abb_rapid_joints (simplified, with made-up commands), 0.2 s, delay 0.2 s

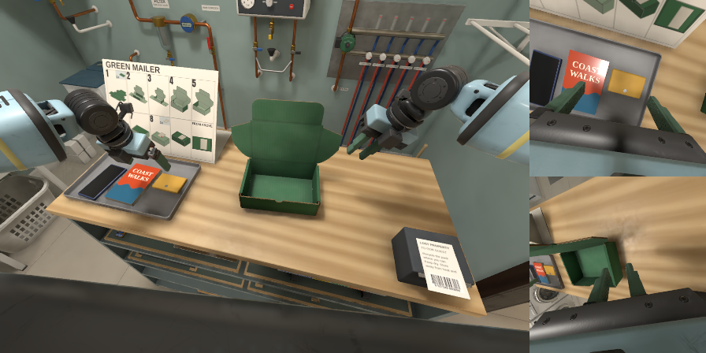R joints 98 43 -84 88 95 -71 46, 562 -189 1038, 16 37 -92, -2 -93 -38, 29. L joints 98 63 -94 96 78 -68 29, 529 386 972, 27 -2 -96, -12 -99 -1, 110. Torso joints 493. Base. Head 6 49. Camera 123 8 1414, 66 7 -75, 10 -100 0
T_ROB_R: MoveAbsJ [98.4,43.2,-83.7,87.7,95.4,-70.8,46.0], v10, fine, tool0;
T_ROB_R: g_MoveTo 28.5;
T_ROB_L: MoveAbsJ [98.4,62.7,-94.0,96.1,78.4,-68.2,29.0], v10, fine, tool0;
T_ROB_L: g_MoveTo 109.9;
Set_torso [493.1];
Set_base [0.0,0.0,0.0];
Set_head [5.7,48.6];

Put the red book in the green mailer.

T_ROB_R: MoveAbsJ [98.4,43.3,-83.7,87.8,95.4,-70.7,46.0], v10, fine, tool0;
T_ROB_L: MoveAbsJ [97.4,57.9,-93.5,73.0,88.9,-80.0,4.6], v500, fine, tool0;
Set_base [0.0,0.1,0.0];
